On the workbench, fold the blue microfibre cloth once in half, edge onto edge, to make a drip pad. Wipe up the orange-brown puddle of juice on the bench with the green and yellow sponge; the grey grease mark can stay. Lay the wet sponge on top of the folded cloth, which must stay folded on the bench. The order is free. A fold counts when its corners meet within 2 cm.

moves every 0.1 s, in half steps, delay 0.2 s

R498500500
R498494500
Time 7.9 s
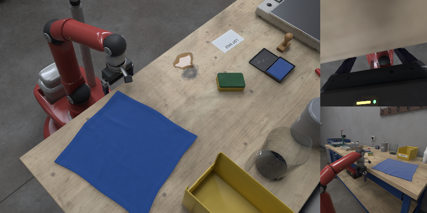C556 R472743433500600500431500428110e407717481

R498482500e500482500
R498466498e500464500
R498452498e500456500
R498448498e504458498
R500452500e502460498
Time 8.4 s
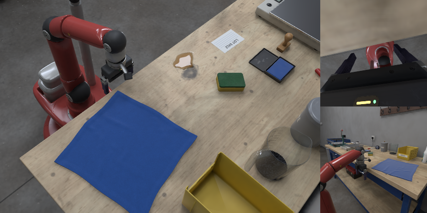C556 R472736433500600500431500428110e408711481

R500456500e500460498
R498460500e500460500
R498462498e500460500
R498464498e498460502
R498474500e496460504
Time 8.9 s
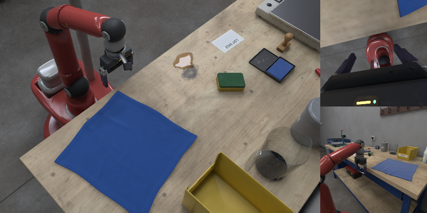C556 R472724433500600500431500428110e408700481

hold
hold
hold
hold
R498498498
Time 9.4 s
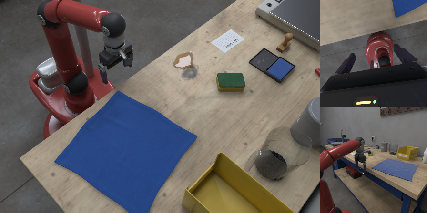C556 R472721434500600500431500428110e407695481

R498492498498500496500
R498476498492500490500
R498458500486500480500
R498442500482500474500
R494434492480500470496
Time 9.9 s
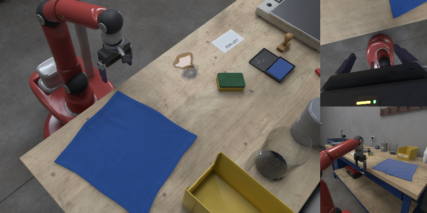C556 R472717433507600494431501428110e405696483

R490432474476498472500
R480436452476498478490
R469456426480496490500
R459478404486496502490
R459490394488496510500
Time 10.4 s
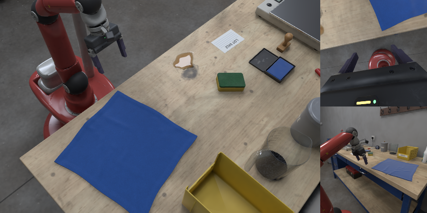C556 R468700424528593475433500426096e401697486

R457494392488496514490
R457498392490494514500
R455502394490494512491
R457504396490496510500
R457506396492496510490
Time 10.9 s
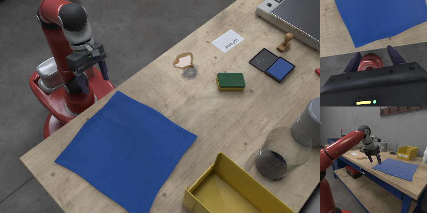C556 R457699395519593468437486423067e410695476

R457508396492496510500
R455512396494496510490
R455514398494496510500
R457516398494496510491
R459516400494496508500
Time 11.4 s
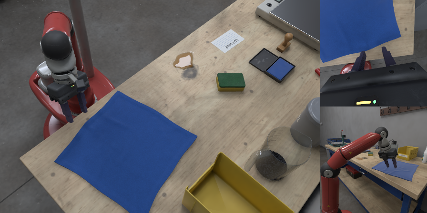C556 R446702367512592463442476422047e421696459

R461514410496498508496
R469510432496498506500
R480506456496498504500
R490502482
hold
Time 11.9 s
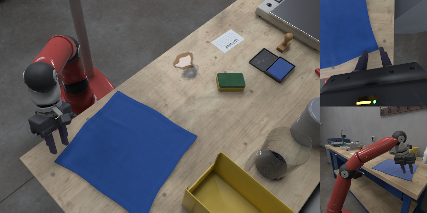C556 R437706345507591460447470421034e427701441

hold
hold
hold
hold
R498496502
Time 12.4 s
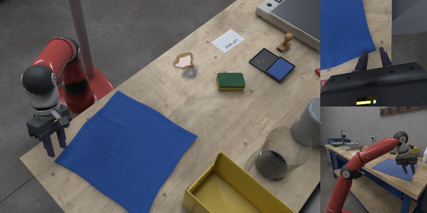C556 R437706345507591460447469421034e427701441

hold
hold
R502506502506498492500
R504516502512496482500
R506526500516494474500
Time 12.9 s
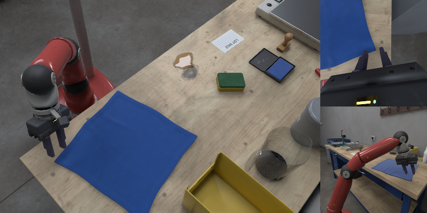C556 R437706345509592461446472420034e426702440

R506528500518494470500
R506528500516494470500
R506530500514494474500
R502528502510496486500
R500522502504498496492
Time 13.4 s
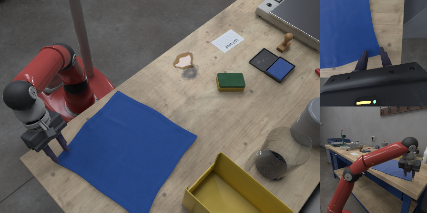C556 R439715345535591477447499415034e422703435

R502510506
R504504508500500500490
R504504508
R502504506500500500492
R504502508
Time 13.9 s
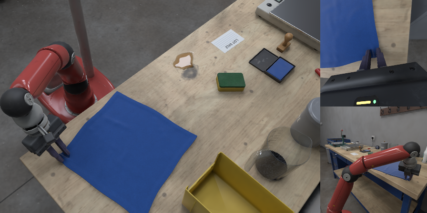C556 R439717346536591478448500415017e422702437

R504502506500500500495
R504504508
R504504508
hold
hold
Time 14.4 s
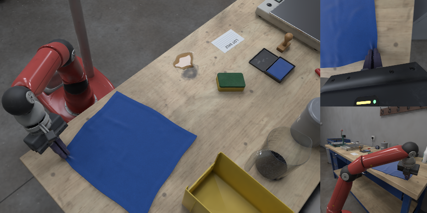C556 R440717348537590478448500415004e422701439

hold
R502492506496502510500
R506480512492504520500
R510466518488506526500
R510456522486506528500
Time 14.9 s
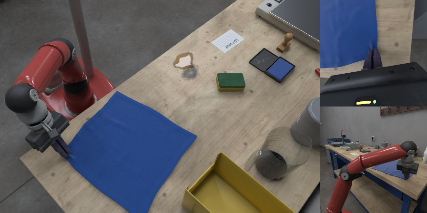C556 R441715349530592475447494415004e423701441

R514448530484506526500
R520444540484504520500
R524442548484502508490
R528446554486502500500
R533454560488500496500
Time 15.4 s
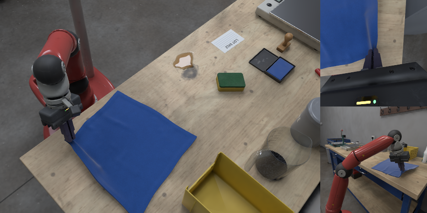C556 R447700359511591460446472421003e426698450

R537462566490498494500
R539474570494498494500
R539486572498498496500
R541502574502498498500
R539516574504498500500
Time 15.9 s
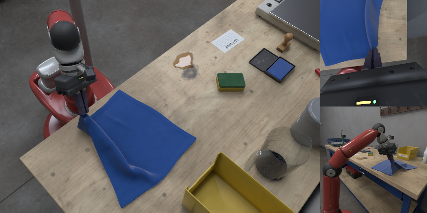C556 R458693377515588455446469422003e420695464

R537530568506498502500
R535540564506498504500
R533550558508500504500
R530554554508500504500
R522550544506498504500
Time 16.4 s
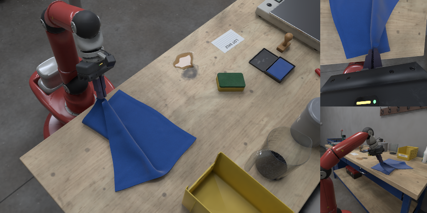C556 R467702393514590459447472420003e412695475

R518540534
R512530526
R508522518
R504512510
hold
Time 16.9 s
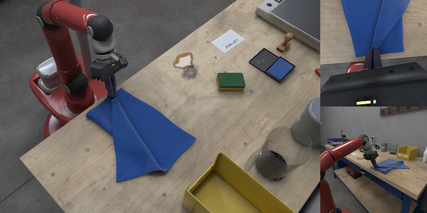C556 R472712402512591462448473419003e407695479

hold
hold
hold
hold
R496500496
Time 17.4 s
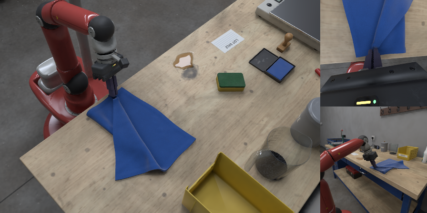C556 R472713403513592462448473419003e407695479

R496500496498500502500
hold
R500500500500500500500
hold
hold
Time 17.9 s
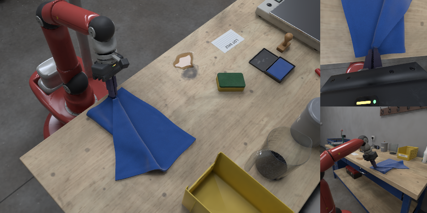C556 R472713402512591461448473419003e407695479

R500498508
R504498516
R506498520
R506500518500500500514
R502498512
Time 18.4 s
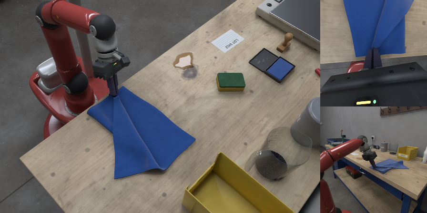C556 R473713406512591461448473419005e406695480

R498496504500500500521
R498490498
R498484496
R498472494504498492500
R498462488508498482500
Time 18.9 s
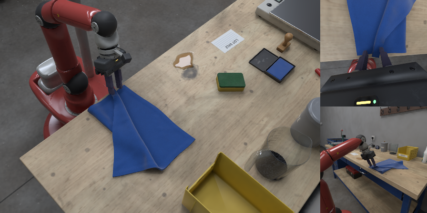C556 R473711407512591461448472419033e407695480

R500458470510502476500
R506462448510510474500
R509478426506520476500
R509496414502528480500
R507504410500532482500
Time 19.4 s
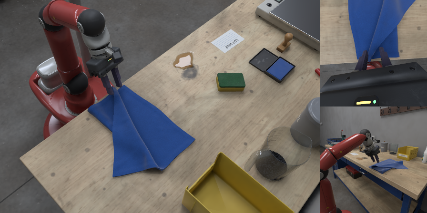C556 R475702396528590466439490422033e412695474

R507504408498532484500
R509502408498532484500
R509502410498532482500
R507502410498532482500
R505502410498532482500
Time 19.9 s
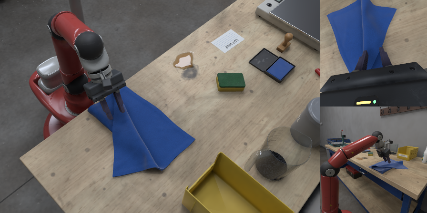C556 R478703371530585457418501443033e423696462

R507504410498532482500
R507502410498532482500
R507502410498532484500
R505502414498530484500
R505502432500524486500
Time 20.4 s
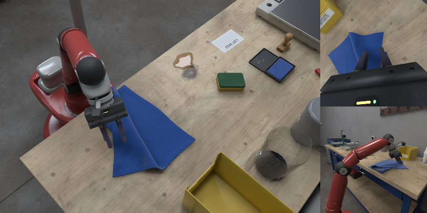C556 R481704344528580447405516473033e433700447

R502500452500518490500
R500498476
R500498494498502498500
hold
R498498502
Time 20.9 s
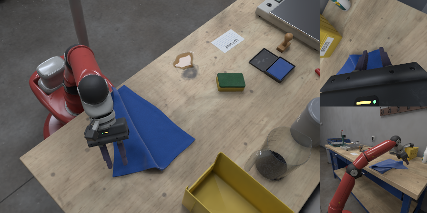C556 R482705335528578444404522483033e438705437

hold
hold
R498498502
hold
hold
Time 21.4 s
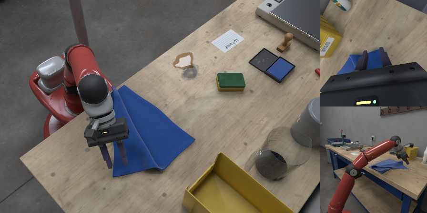C556 R481705335528578444404522483033e438705437

hold
R500508502502498508500
R500520500502496516500
R504530496504494522500
R502536498504494526500
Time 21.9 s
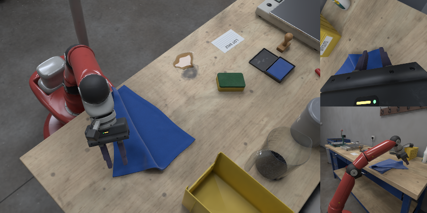C556 R482707335524580445403517482033e439706436

R502536498504496522500
R500532500504496516500
R500526500502498510500
R500518500500500504492
R500508502
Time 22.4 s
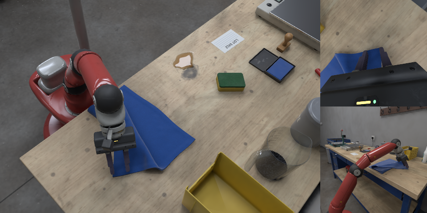C556 R483716335511585448402500478032e443708434

R502504502500500500490
R506504502
R508504500502500500492
R508504502
R506504502500500500495
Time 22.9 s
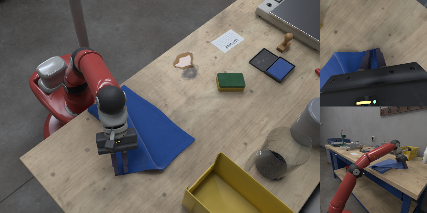C556 R484716335511585448402500479007e444708435

R508504502
R508504502
hold
R502504500
hold
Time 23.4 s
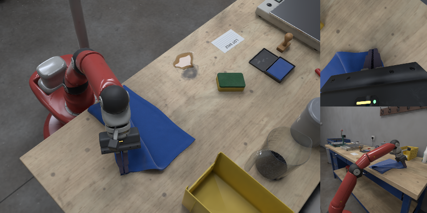C556 R485716335511584447402499479003e444708435

hold
hold
R506490506500494490500
R516474512500488482500
R526454522494484480500
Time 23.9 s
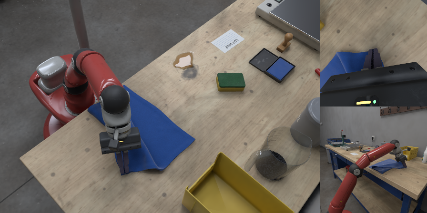C556 R486716336514584448403502477003e444707435

R536444530490480482500
R548442538486476486500
R558448541482476492500
R566460543484474498500
R572474545486472502500
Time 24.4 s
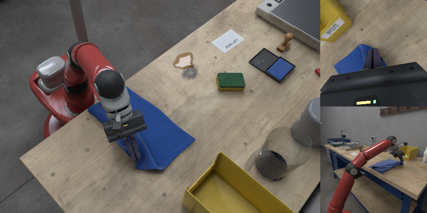C556 R498703344535576445410511458003e440704441

R574494541490472506500
R574508539492472508500
R572528533496472510500
R568542529500474512500
R560546523500480512500
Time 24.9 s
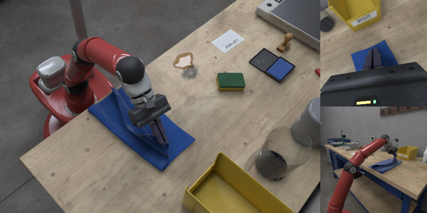C556 R518703355544573448423502436003e445705443

R550540520500484510500
R534532514502486508500
R522522508502490504500
hold
R502502502500498500500
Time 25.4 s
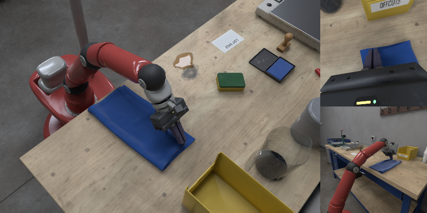C556 R531713360545578456433496426003e451708442

hold
hold
R498498500500500500519
hold
hold
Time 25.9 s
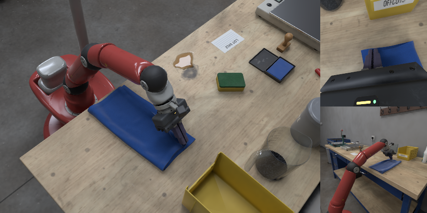C556 R531713360545578456433496425003e451708442

hold
R496498500500500500512
R498496502
R504494506
R516496516500500496500
